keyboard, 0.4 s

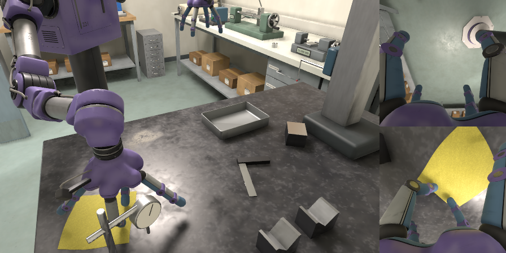R -175 503 422, 0 100 0, -7 0 100, 40, tips 0 -30 179, 143 0 160, 0 29 179, -143 0 160. L 52 285 1430, 0 100 0, -39 0 -92, 195, tips 0 110 179, 110 0 179, 0 -110 179, -110 0 179. Camera 528, -1 53 85, 100 2 0

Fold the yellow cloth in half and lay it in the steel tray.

R> f10
